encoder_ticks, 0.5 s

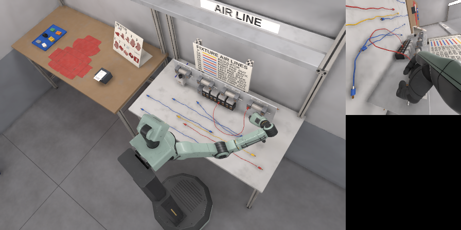R joints 29 47 65 54 -103 -126, 761 -174 192, 63 11 -76, -18 98 0, 11, tips 22 35 129, 23 78 131, 8 52 89, -13 49 79. Torso joints 698. Base. Camera -129 -599 1925, 24 46 -86, 73 -67 -15
2379,2588,2787,2662,881,615,11,22,35,129,23,78,131,8,52,89,-13,49,79,698,0,0,2048

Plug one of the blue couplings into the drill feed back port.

2386,2579,2800,2663,873,619,11,22,34,129,23,78,131,8,52,89,-13,49,80,698,0,0,2048
